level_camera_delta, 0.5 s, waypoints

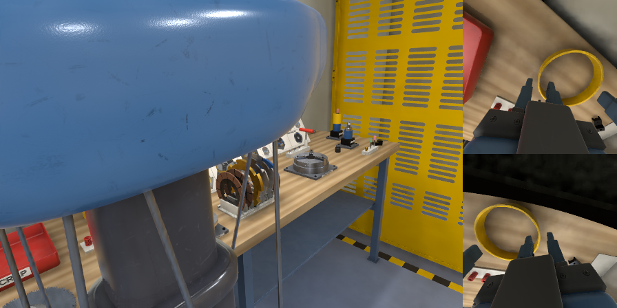R -488 456 1056, 0 100 0, 42 0 91, 30. L -555 456 914, 0 100 0, 42 0 91, 30. Base. Camera 533, -2 33 95, 100 7 0

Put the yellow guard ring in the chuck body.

R499542495 L501542497500500500499 B500500500
